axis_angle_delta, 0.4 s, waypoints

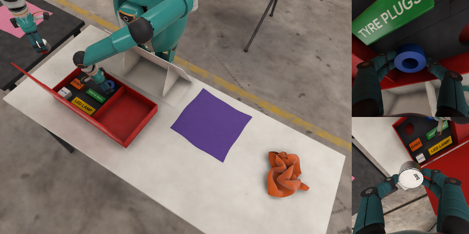R 539 -167 308, 0 0 -100, 55 84 0, 43, tips 0 -31 145, 12 30 146, -12 29 146. L 438 31 42, -23 15 -96, -56 -83 0, 56, tips 0 38 146, 12 -35 146, -12 -35 146. Base. Camera 904 632 1041, -43 -19 -88, -49 87 6

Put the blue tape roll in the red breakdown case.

right position: 0.0 0.0 0.1; rotation: 0.34 -0.94 0.01 0.1; gripper: 2.9; thumb: 0.0 1.5 -0.4; index: 0.0 -1.3 -0.4; middle: 0.0 -1.2 -0.3
left position: 0.0 0.0 -0.1; rotation: -0.36 0.83 -0.43 0.1; gripper: 6.4; thumb: 0.0 0.5 0.0; index: 0.0 -0.5 0.0; middle: 0.0 -0.5 0.1
base: 0.0 0.0 0.0
